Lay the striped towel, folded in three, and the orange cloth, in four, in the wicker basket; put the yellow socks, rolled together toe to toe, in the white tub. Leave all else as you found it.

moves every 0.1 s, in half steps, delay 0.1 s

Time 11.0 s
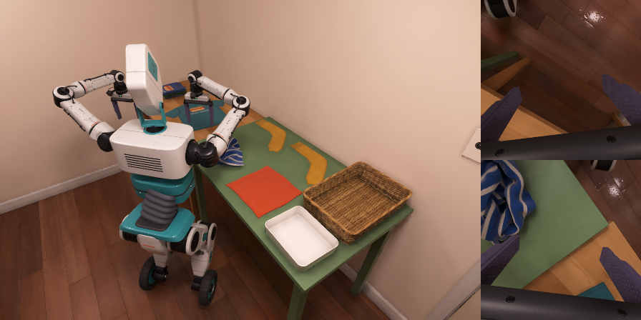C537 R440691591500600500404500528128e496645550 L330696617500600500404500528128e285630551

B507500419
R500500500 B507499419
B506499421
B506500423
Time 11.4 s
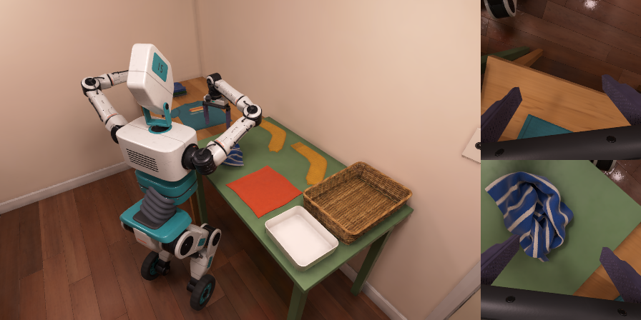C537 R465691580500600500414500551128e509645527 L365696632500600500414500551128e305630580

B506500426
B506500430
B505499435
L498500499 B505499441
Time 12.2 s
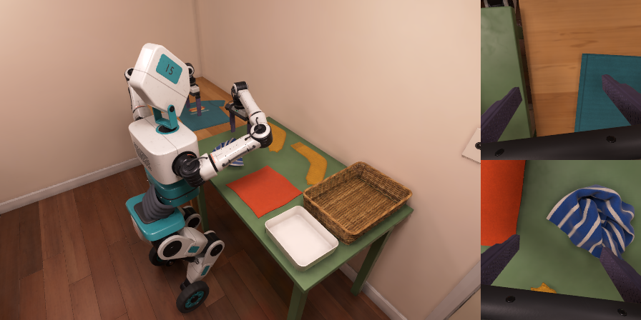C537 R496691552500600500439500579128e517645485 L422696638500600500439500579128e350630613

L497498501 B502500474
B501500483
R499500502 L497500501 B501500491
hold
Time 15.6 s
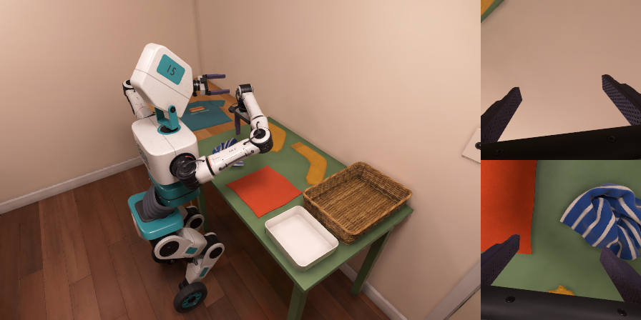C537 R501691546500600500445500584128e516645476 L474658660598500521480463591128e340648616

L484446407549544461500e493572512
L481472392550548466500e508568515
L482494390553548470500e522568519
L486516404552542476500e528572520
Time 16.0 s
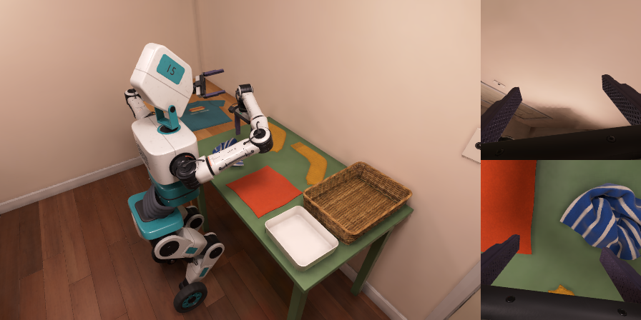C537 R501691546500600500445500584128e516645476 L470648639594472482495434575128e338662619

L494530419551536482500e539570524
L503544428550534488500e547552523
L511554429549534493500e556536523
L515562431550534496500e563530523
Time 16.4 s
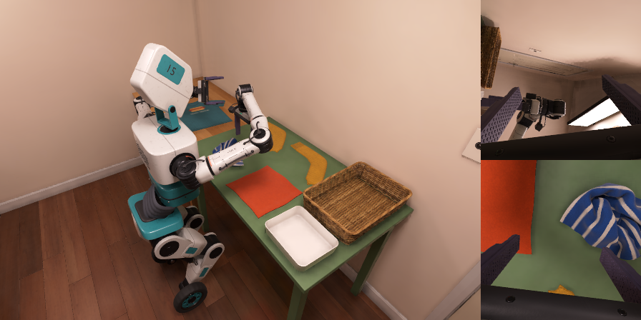C537 R501691546500600500445500584128e516645476 L470656621581475446502410544128e346676623

L517570436550532500500e568524521
L517574443548532504500e566514518
L514576453548530508500e566498518
L513574464549530511500e563490514
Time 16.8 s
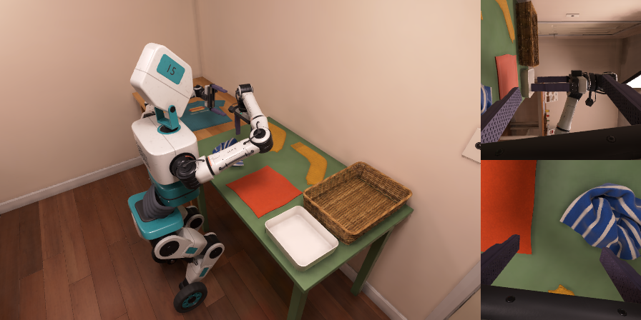C537 R501691546500600500445500584128e516645476 L473672607564501423509401507128e361681628

L510570474546528511500e562486511
L507566483545526513500
L506560494542522514500
L503552504540518515500
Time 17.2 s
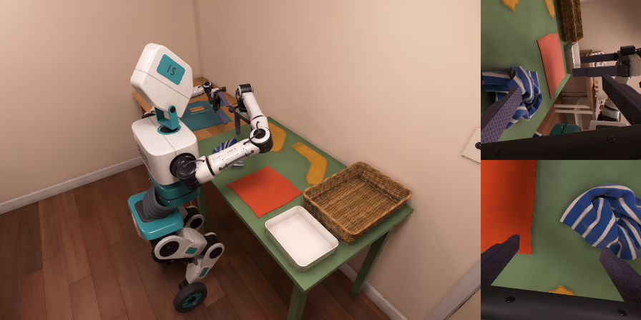C537 R501691546500600500445500584128e516645476 L475687602545534418516406470128e375678630

L500544512539516517500e545472502
L499536515535514515500e540466501
L498528517532512513500
L496522520527510513500
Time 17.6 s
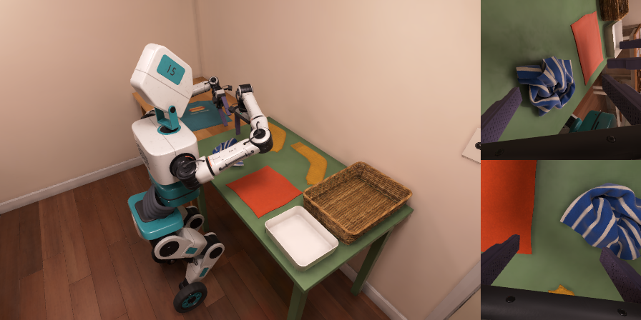C537 R501691546500600500445500584128e516645476 L475696605530560426520420443128e385673631

L496514520524508511500
L498510517520506509500
L499506515514504508500
L499504511511502506500
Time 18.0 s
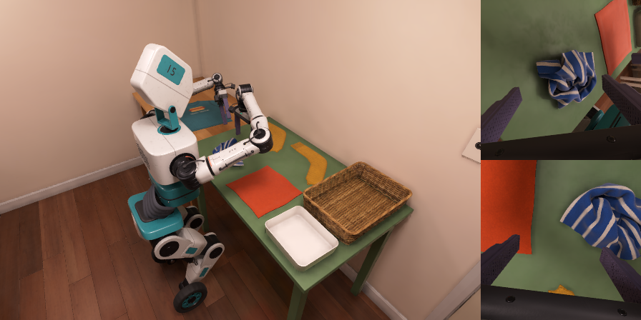C537 R501691546500600500445500584128e516645476 L474699609521574436522433429128e391669630

hold
hold
L500500500
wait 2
R503500495500518500494e497480489 L507532474500500500460
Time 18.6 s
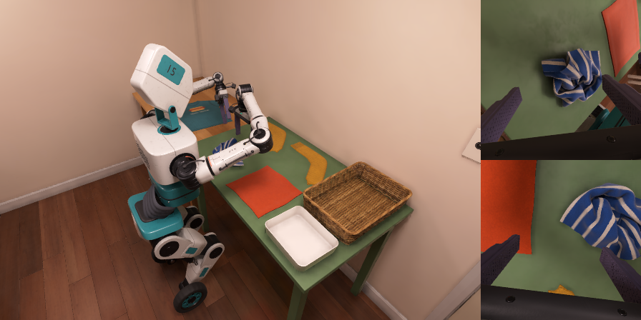C537 R501691546500600500445500583128e516645476 L474699610519577439523436427128e392668630

R506500489500538500484 L515560451500500500460
R509498484500556500500e499480477 L511546463500500500460
R511500481500570500473e501484473 L504516489500500500460
R511500479500576500500e501486473 L500500500501500498460
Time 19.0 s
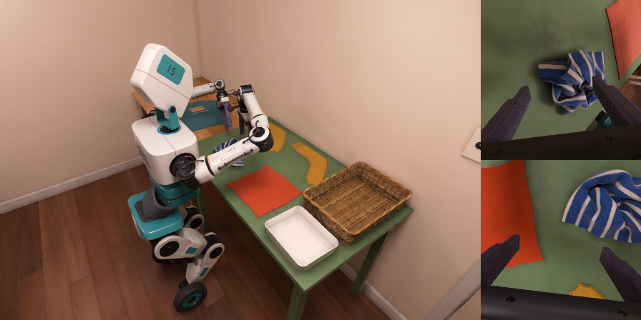C537 R502691543500600500475500597119e516641472 L476708603519577439523436427089e391671630

R511500479500576500482 L500500500500500500460
R511500479500576500500 L500500500500500500477
R511498479500576500489
R509498480500576500500
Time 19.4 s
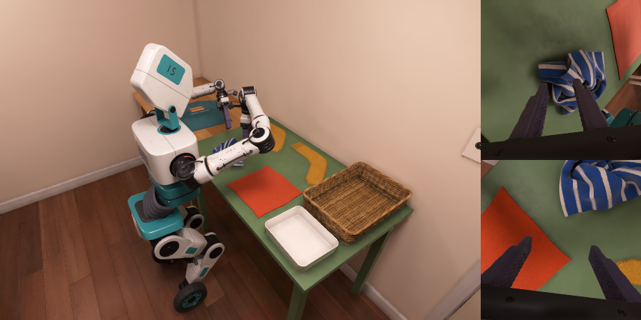C537 R505691539500600500533500594081e516639467 L476708603519577439523436427040e391671630

R510500478500576500490
R511500479500576500500
R511500479502576501489e496486473
R511500479500576500500e494482474
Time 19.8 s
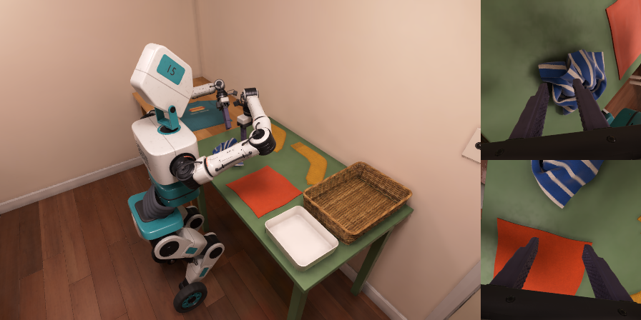C537 R507691534500600500580500560060e516637461 L476708603519577439523436427040e391671630

R511498479500576500490
R511500481500576500500
R511500479500576500489
R511500479500576500500
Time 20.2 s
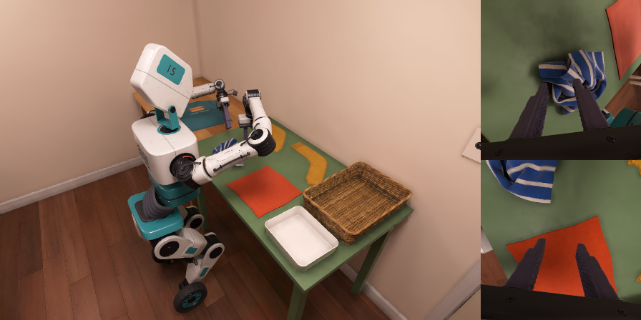C537 R510691529500600500600500506039e515634456 L476708603519577439523436427040e391671630

R511500479500576500490
R510500478500576500500e492484477
R509498480500570500500e489482478
R507498488500544500500
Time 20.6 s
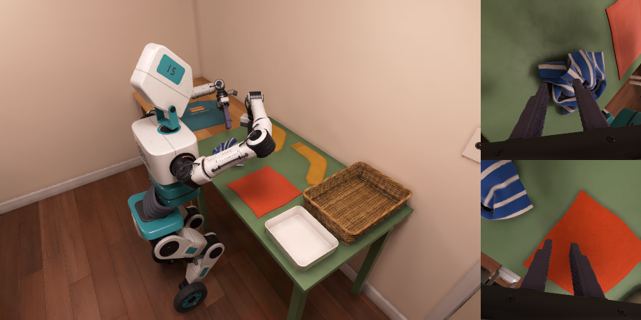C537 R512691525500600500587500451028e514632450 L476708603519577439523436427040e391671630

hold
hold
hold
L503506495492500498500
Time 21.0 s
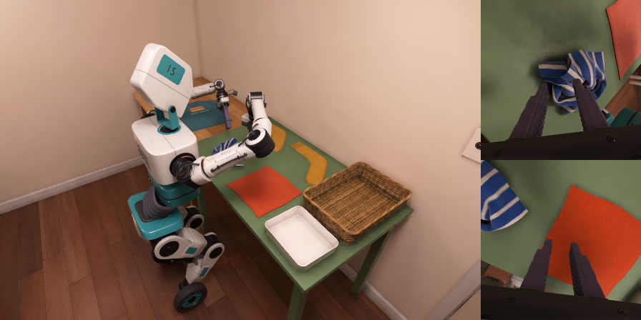C537 R512691524500600500580500440028e513630449 L476708603519577439523436427040e391671630

L507514488482500495500
L510520482474500493500
L510524478469500490500
L511526476469500490500
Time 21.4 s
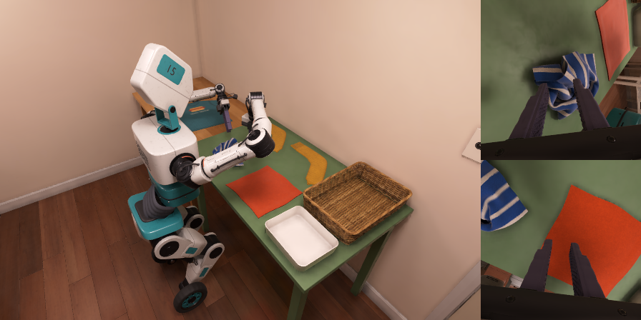C537 R512691524500600500580500440028e513630449 L478711600522566428520425437040e391675630

L510526474474500493500
L513522468485500494500
L512520466e498506499
L511520463e500500500
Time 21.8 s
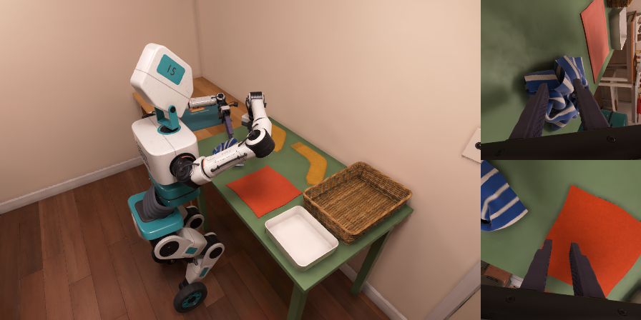C537 R512691524500600500580500440028e513630449 L481717594526553419515415450040e391683629

L509518466e501508498
L506512481
hold
hold
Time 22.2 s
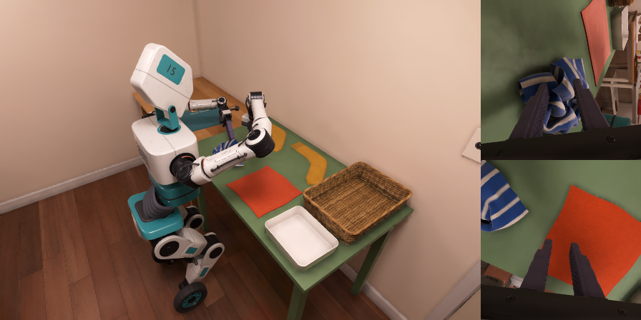C537 R512691524500600500580500440028e513630449 L482720588525553419516415450040e391684629

L500498500500500500460
hold
L500500500
hold
hold
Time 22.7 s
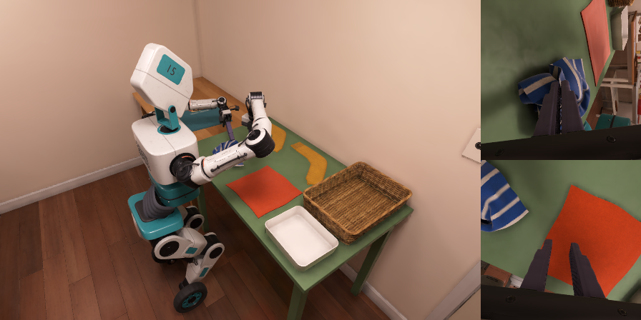C537 R512691524500600500580500440028e513630449 L482720588525553419516415450002e391684629

hold
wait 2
R499504518500516500500 L493492512505500503500
R499508536500532500505 L486484526511500504500
R497512555500548500500 L478478540518500505500
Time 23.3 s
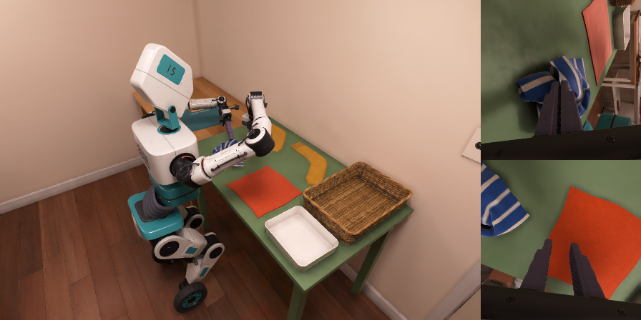C537 R512692526500600500575500434028e513630450 L481718590525555420517417447002e391683629

R499514568500560500503 L471476548521500507500
R499516572500564500500 L468480555521500507500
R498516574503564499500 L467488557520500504500
R499514572503564499500 L465494556517500502500
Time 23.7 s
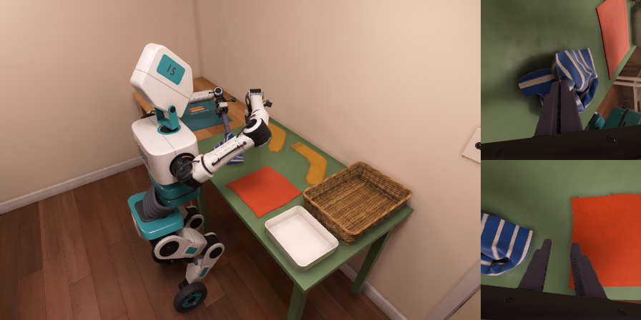C537 R512695541500600500539500408031e511629464 L475714601523568430520426435002e388677630

R499514572500564500503 L463498555515502501500
R496520571500564500500 L464502558515502501500
R495526568501564498500 L464502558515502501500
R492534561501564498500e472508560 L465502556515502501500
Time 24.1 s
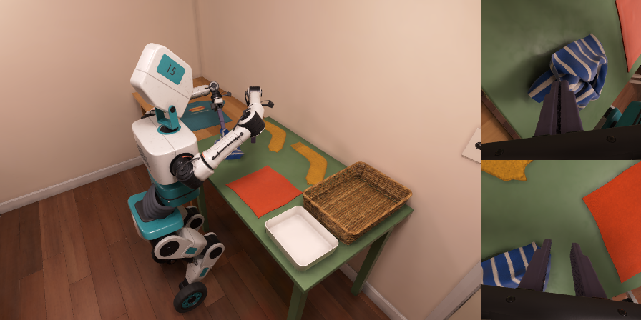C537 R511699557499600499490499400031e506629480 L467714614522576438520435427002e383674631

R486544559503564499500 L468504551515500501500
R484552555503564499500 L483512527511500501500
R484558550501564498500 L499520502
R482562549500564500500 L504518493
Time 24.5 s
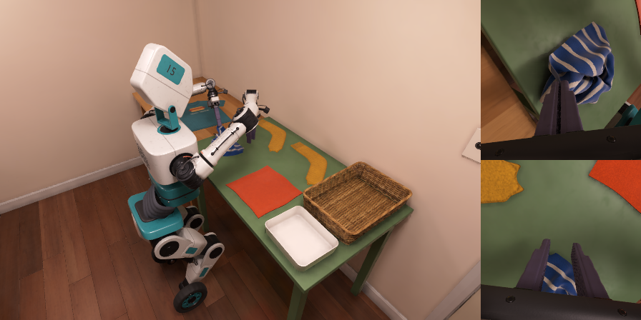C537 R508709569500600500444500417034e501633493 L462715622521581445520441421002e379672631

R483558548502558501500
R489534528501536498500 L500500500
R497510510501512498500
hold
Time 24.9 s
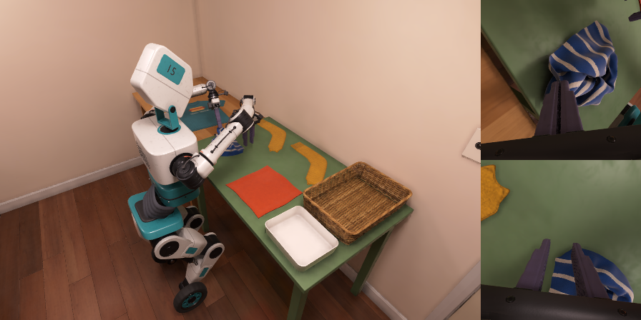C537 R505719577500600500419500441034e496639503 L462717621521581445520442421002e379673631

hold
R489500517500488500500 L480498507500494500500
R477500533499478502500 L460496515500488500500
R479500525499482502500 L452494517500486500500
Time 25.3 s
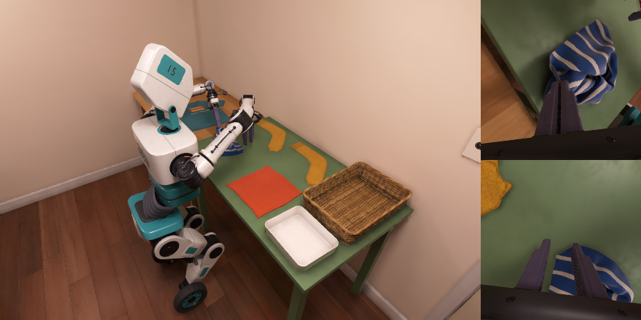C537 R504719580500600500423500436034e495640505 L459717622522581446523442422002e377673631

L453494515500486500500
L453494515500486500500
L456498515499486502500
L478508506
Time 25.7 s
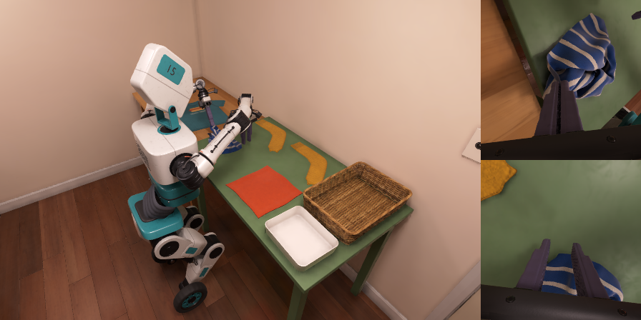C537 R502719582499600500427499432034e493642508 L449716626529581449531442425002e364672629

L499516497
L505514496
L503506499500498500500
hold
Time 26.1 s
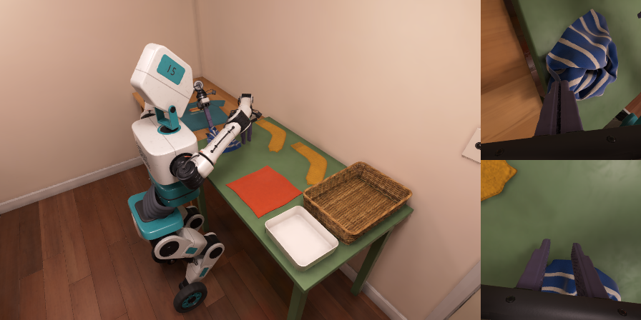C537 R502719582499600500427499432034e493642508 L448718626529581449533441426002e361672628

hold
R498502504501482498500
R496504507503462499500
R492506511502444501500
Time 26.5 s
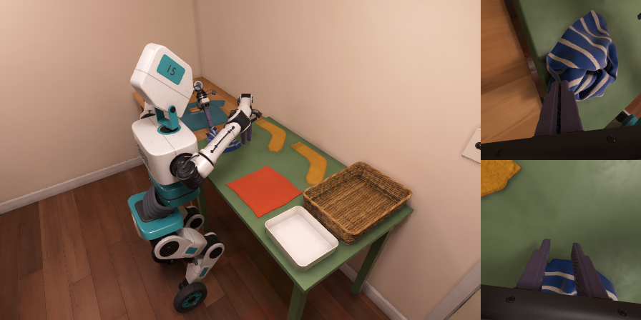C537 R502719582500600500433500425034e493642508 L448718626530581449533441426002e360672628

R489506512503430499500
R488508514503424499500
R488508514503422499500
R487508516504422500500
